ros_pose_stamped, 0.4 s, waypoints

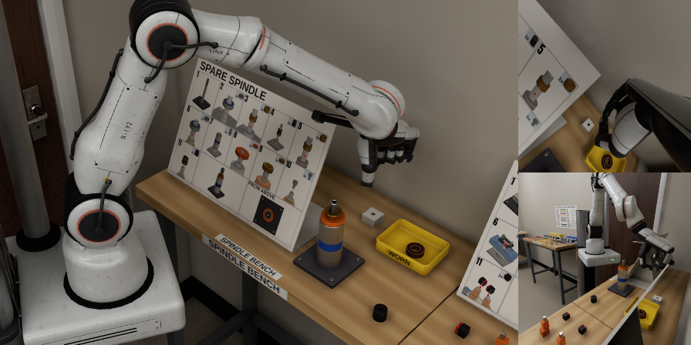R 643 71 148, 2 2 -100, 66 75 3, 4, tips 24 48 154, 26 83 156, 9 64 89, -14 60 79, -31 60 73. Base. Camera 23 -1036 1078, 25 76 -60, 95 -31 1
pose: {position: {x: 0.6426, y: 0.0713, z: 0.1477}, orientation: {x: 0.353, y: 0.935, z: 0.013, w: 0.006}}
gripper: {position: 0.0039}
thumb: {thumb_x: 0.0243, thumb_y: 0.0481, thumb_z: 0.1538}
index: {index_x: 0.0260, index_y: 0.0826, index_z: 0.1561}
middle: {middle_x: 0.0092, middle_y: 0.0641, middle_z: 0.0886}
ring: {ring_x: -0.0141, ring_y: 0.0604, ring_z: 0.0795}
little: {little_x: -0.0313, little_y: 0.0596, little_z: 0.0725}
base: {forward: 0.0000, left: 0.0000, turn_left: 0.000}

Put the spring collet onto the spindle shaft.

pose: {position: {x: 0.5768, y: 0.0268, z: 0.2056}, orientation: {x: 0.408, y: 0.913, z: 0.008, w: -0.001}}
gripper: {position: 0.0000}
thumb: {thumb_x: 0.0246, thumb_y: 0.0512, thumb_z: 0.1525}
index: {index_x: 0.0266, index_y: 0.0791, index_z: 0.1547}
middle: {middle_x: 0.0093, middle_y: 0.0641, middle_z: 0.0885}
ring: {ring_x: -0.0142, ring_y: 0.0619, ring_z: 0.0787}
little: {little_x: -0.0307, little_y: 0.0595, little_z: 0.0726}
base: {forward: 0.0001, left: 0.0000, turn_left: 0.000}
